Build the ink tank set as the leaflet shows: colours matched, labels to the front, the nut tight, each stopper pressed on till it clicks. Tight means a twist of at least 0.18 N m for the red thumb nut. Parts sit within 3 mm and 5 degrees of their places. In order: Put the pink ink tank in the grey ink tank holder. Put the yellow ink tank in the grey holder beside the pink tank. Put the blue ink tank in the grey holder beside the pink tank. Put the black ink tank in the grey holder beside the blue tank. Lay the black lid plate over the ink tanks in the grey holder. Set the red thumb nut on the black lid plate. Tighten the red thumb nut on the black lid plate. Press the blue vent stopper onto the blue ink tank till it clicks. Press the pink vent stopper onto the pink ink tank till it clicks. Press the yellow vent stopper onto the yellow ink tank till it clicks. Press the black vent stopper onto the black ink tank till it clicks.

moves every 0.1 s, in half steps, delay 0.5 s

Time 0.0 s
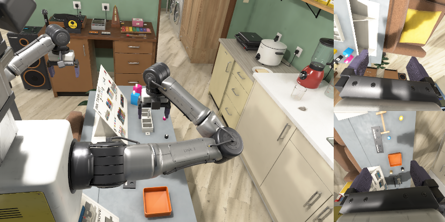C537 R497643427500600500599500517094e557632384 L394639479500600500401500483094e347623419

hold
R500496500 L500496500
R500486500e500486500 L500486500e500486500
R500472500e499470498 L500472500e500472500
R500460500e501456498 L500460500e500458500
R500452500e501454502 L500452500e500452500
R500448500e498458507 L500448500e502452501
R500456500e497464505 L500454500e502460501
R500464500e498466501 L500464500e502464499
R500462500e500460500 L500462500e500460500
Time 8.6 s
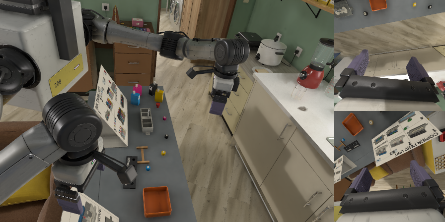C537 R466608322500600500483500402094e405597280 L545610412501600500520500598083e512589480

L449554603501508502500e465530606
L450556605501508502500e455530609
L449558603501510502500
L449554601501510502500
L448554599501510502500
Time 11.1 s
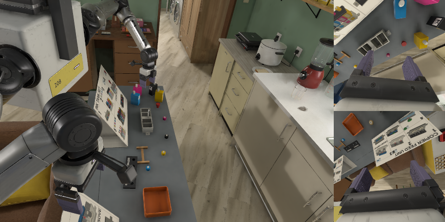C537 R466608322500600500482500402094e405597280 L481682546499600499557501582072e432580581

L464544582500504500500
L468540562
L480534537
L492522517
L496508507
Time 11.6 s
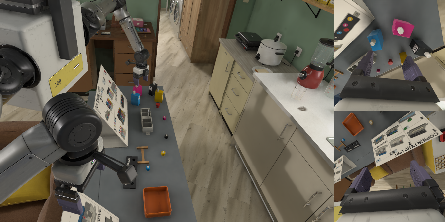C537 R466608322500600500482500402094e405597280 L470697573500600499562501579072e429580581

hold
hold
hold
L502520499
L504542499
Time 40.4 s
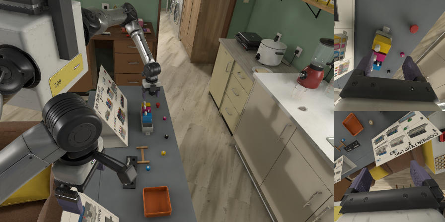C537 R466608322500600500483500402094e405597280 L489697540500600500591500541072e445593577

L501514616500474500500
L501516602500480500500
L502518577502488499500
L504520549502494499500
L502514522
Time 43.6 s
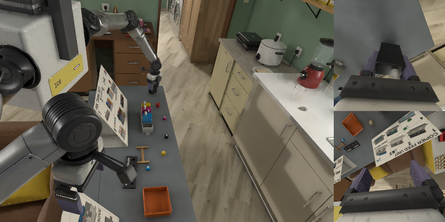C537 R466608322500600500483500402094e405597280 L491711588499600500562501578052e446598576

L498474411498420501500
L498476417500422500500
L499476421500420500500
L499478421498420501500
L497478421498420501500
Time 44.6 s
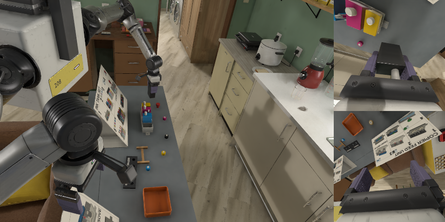C537 R466608322500600500482500402094e405598280 L491693546500600499450501587052e442590578

L501480406498430501500
L502486408500438500500
L498502417500452500500
L498518432500466500500
L498538452500480500500
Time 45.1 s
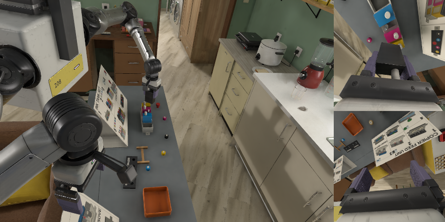C537 R466608322500600500482500402094e405597280 L490687522500600500405500531052e450595576

L499558467498490501500e513556475
L497576482e503560476
L495586491e501556477
L499572498e504540480
L500552500
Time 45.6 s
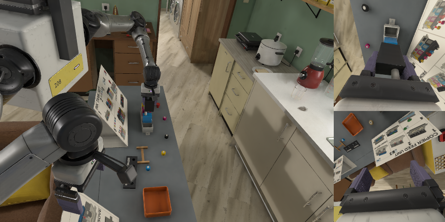C537 R466608322500600500482500402094e405597280 L490689500500600500401500485052e462606568

L502526499
hold
hold
hold
L500496500
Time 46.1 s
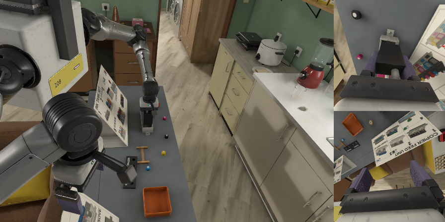C537 R466608322500600500482500402094e405597280 L489707498500600499401500484052e463619562

L501496502
L501498502
hold
hold
L501500502502498499500
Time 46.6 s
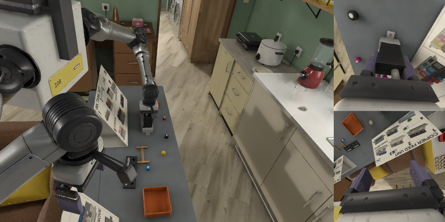C537 R466608322500600500483500402094e405597280 L489709497500600499401500484052e463620562

L500498508
L502498512
L500502508499500498500
L501506502
L500510500
L500510500
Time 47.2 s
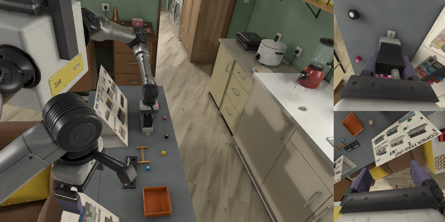C537 R466608322500600500482500402094e405597280 L490709498501600500401501483052e463619562

L500514500
L500500500500500500500
L500500500499500498500
L500500500
hold
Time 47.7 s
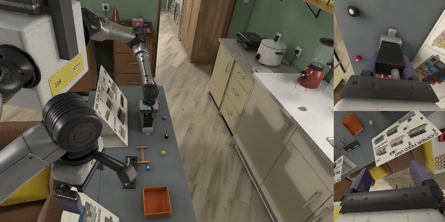C537 R466608322500600500482500402094e405597280 L490709499500600500401500483052e462619562

hold
hold
hold
L502496499502500499500
L501494496506500500500
L502494493507500502500
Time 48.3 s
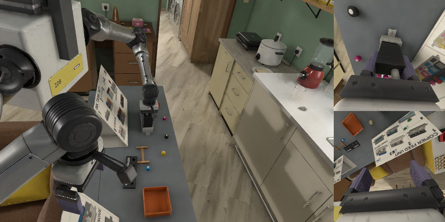C537 R466608322500600500482500402094e405597280 L490709499501600500401501483052e462619562

L501502496
L500508500
L498512501
L499512498
L499512498
L499510498
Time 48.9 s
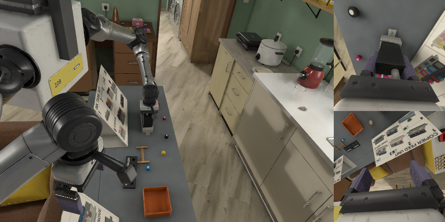C537 R466608322500600500482500402094e405597280 L490709498500600504401501483052e463620561

L499510498
L501512498
L501512498
L499510498
L499510496
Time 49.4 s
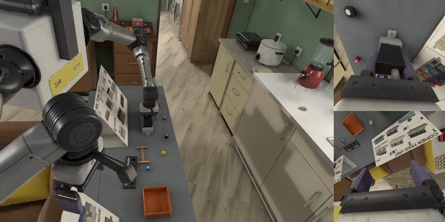C537 R466608322500600500483500402094e405597280 L490712498500600504401501483052e463622560

L499512496
L501512496
L501512496
L501508496
L501504496
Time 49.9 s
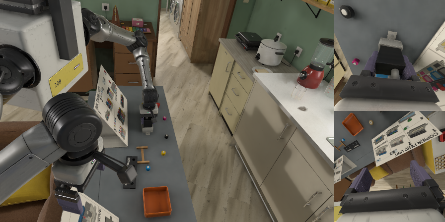C537 R466608322500600500483500402094e405597280 L489715498500600504401501483052e463624559

hold
hold
L499500498500500500500
hold
hold
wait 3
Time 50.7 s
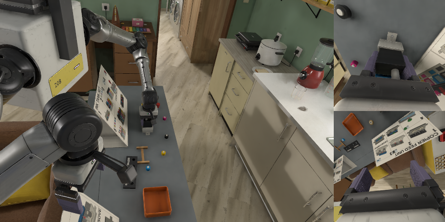C537 R466608322500600500483500402094e405597280 L489718498500600504401501483052e463625558

hold
L500500500
L500500500500500500514
L500500500500500500512
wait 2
L500500500
hold
L500496500
L501472498
L503446495498500501508
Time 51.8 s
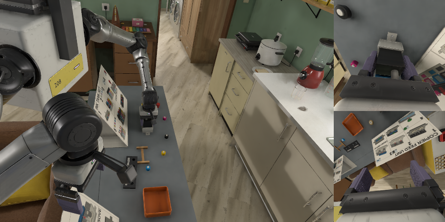C537 R466608322500600500482500402094e405597280 L489717498500600504401501483064e463625558

L502436491498506501500
L499440482500514500500
L493462456500532500500
L491484434500552500500
L488506424498568501500
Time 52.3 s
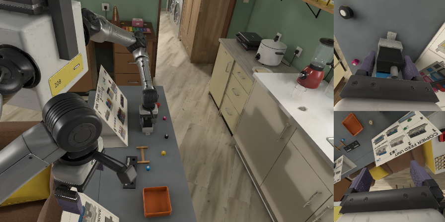C537 R466608322500600500483500402094e405597280 L490712498500600504401501483064e463622560

L490516430498576501500e542528452
L487520437500580500500e542522452
L489518441500578500500e536520454
L487516443498578501500e534518452
L490516447498580501500e536512454
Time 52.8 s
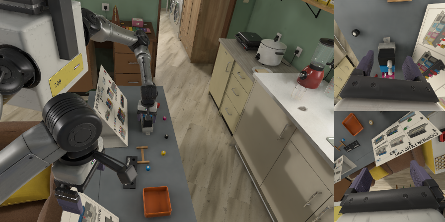C537 R466608322500600500482500402094e405597280 L488704483501600502404501527072e468624556

L493514450500580500500
L492514452501578502500
L490514453501578502500
L492512452498578501500e535500450
L492512452498578501500e538496447
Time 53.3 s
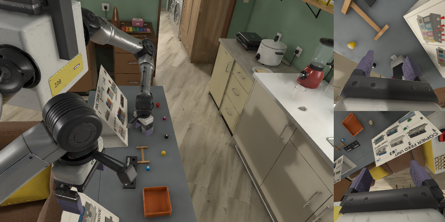C537 R466608322500600500483500402094e405597280 L485708469502600501441501581072e478629543

L493512454501578502500e537496443
L490516451501578502500e534498438
L491518448501578502500e533498434
L490518447500578500500e531498430
L492516444500580500500e530496424
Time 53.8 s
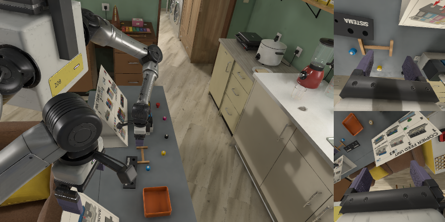C537 R466608322500600500483500402094e405597280 L482713455501600499518501598072e488630530

L489516441501580502500e527494417
L485520436501578502500e523496410
L483524428500574500500
L482526424500568500500
L486530439500548500500
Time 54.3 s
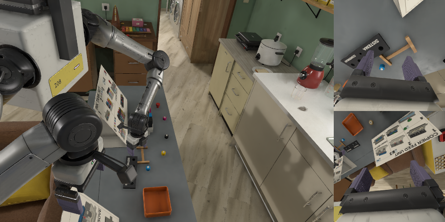C537 R466608322500600500483500402094e405597280 L480717442500600499574501567072e496629512

L493530462500524500500
L498520486
L501506496500502500500
hold
L501500498
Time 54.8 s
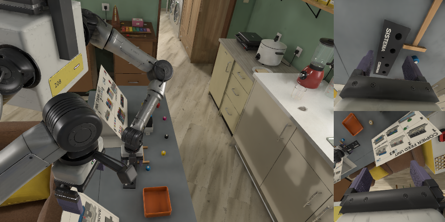C537 R466608321500600500482500402094e405597280 L476723424499600500599501510072e499630488

hold
L500500500
hold
hold
L500514500
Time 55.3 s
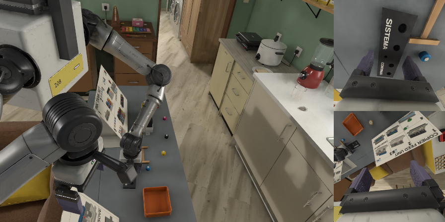C537 R466608322500600500483500402094e405597280 L475726422499600500600501506072e498632485

L501526502500500500473
L501520502
L501508502
hold
L500500500
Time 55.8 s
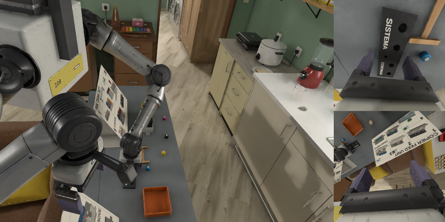C537 R466608322500600500482500402094e405597280 L476727422499600500600501507072e498633485

hold
L500496500
L500472500e513480500
L501448502
L502432506
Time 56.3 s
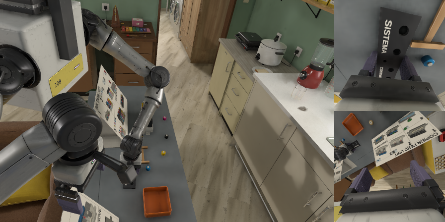C537 R466608322500600500482500402094e405597280 L476730423499600500600501506056e497634485

L500430515500496500500
L503436530502482499500
L502446549502464499500
L504454563500446500500e501482581
L507464573500434500500e492488592
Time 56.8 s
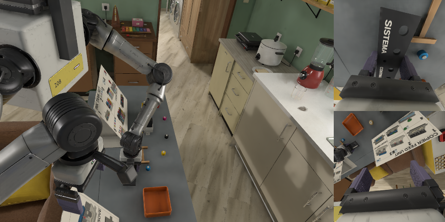C537 R466608322500600500483500402094e405597280 L476721423499600500600501506056e500628487

L510476574500426500500e480498596
L507490573501424502500e471506592
L505494567500422500500e466508587
L507494565500422500500e462506582
L508494560500424500500e460504577
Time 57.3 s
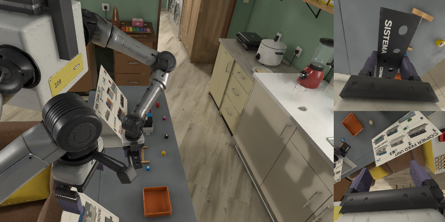C537 R466608322500600500483500402094e405597280 L477706436500600500590500543056e502622505

L509494560500424500500e460502570
L507494558500422500500e459498566
L508494560500422500500e457496565
L507494558500422500500e456494561
L507494558500422500500e456492557
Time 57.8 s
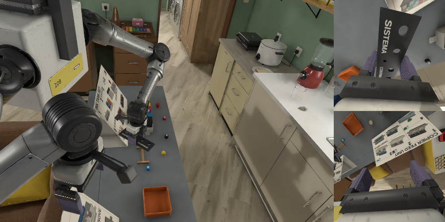C537 R466608322500600500482500402094e405597280 L479704454499600500539501592056e493624528

L507494558500422500500
L507494558500424500500
L508494560500424500500
L511494564500424500500
L510494568502422499500e459472546
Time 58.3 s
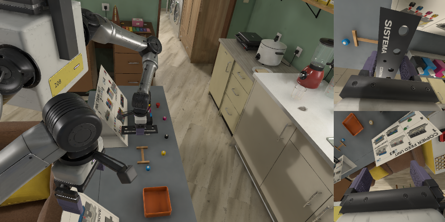C537 R466608322500600500482500402094e405597280 L481702470500600499468501595056e481622545

L509494572502422499500e459468544
L510494576500422500500e455464545
L510494583500424500500
L509496587500434500500
L509502587500448500500
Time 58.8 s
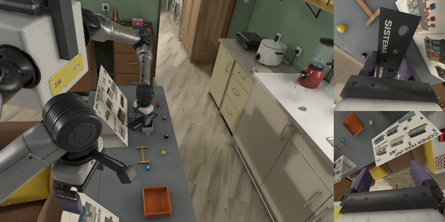C537 R466608322500600500482500402094e405597280 L484701487500600500414500550056e469617559

L507516567500468500500
L505524538
L502518514
hold
L498498501
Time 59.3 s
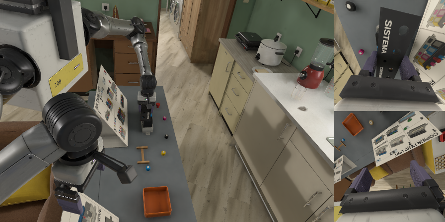C537 R466608322500600500483500402094e405597280 L487700512500600500401500486056e457607570

hold
hold
hold
hold
L500500500500498500500
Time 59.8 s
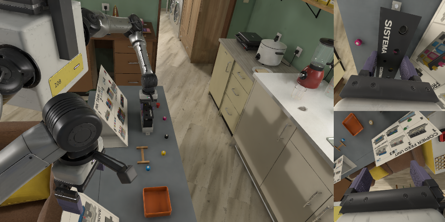C537 R466608322500600500482500402094e405597280 L487703515500600500401500484056e455607571

L500500500499498498500
L502502499
L500504500
L500506500
L500510500
L500510500
L500510500
L500510500
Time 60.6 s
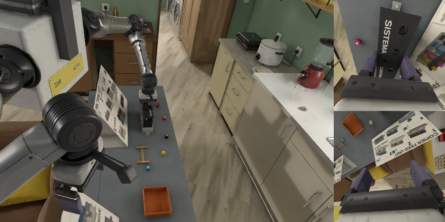C537 R466608322500600500483500402094e405597280 L487703515501600500401501483056e455607571

L500512500
L500512500
L500510500
L501510502
L501508502
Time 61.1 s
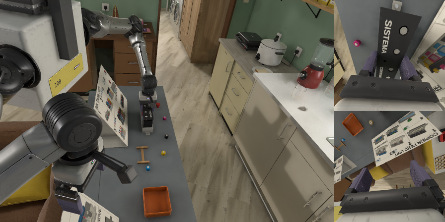C537 R466608322500600500482500402094e405597280 L487706515501600500401501483056e455608570

hold
L498504501
hold
hold
L500500500
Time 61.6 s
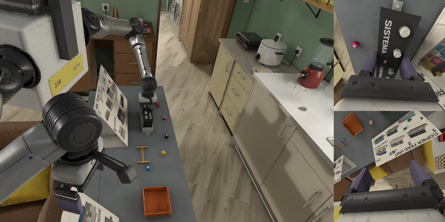C537 R466608322500600500482500402094e405597280 L487709515501600500401501483056e456610569

hold
hold
hold
L500500500500500500514
L500500500500500500512
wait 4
L500494500
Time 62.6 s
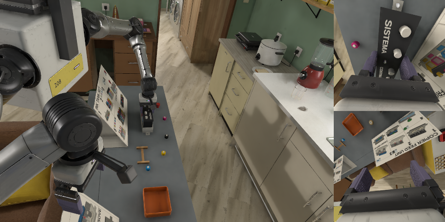C537 R466608322500600500482500402094e405597280 L487709515501600500401501483056e456610569

L501472502
L506454507
L520454519500502500500
L536470531500506500475
L553492545500510500500
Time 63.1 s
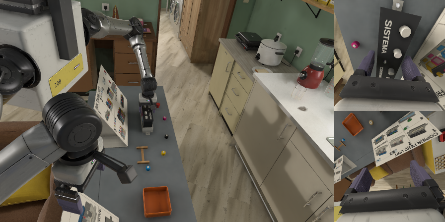C537 R466608322500600500482500402094e405597280 L487709515501600500401501483068e456610570

L559512558500512500500
L554526569500516500500
L540534580500518500500
L522538587500520500500
L505542593500520500500
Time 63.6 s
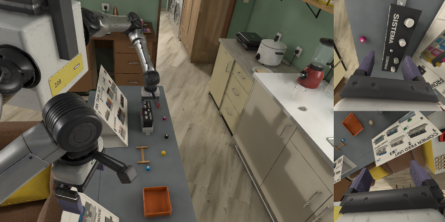C537 R466608322500600500483500402094e405597280 L492700520501600500401501486068e454604572

L493550590500516500500
L491554576502512499500
L493552548
L496542522e513520488
L500522508500500500500
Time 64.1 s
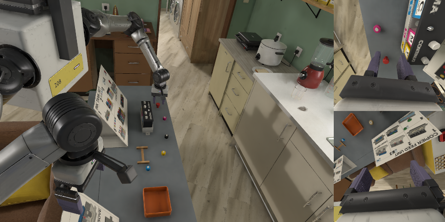C537 R466608322500600500482500402094e405597280 L503708540501600499400501502043e453604572

L503506503
L502502501
hold
hold
hold
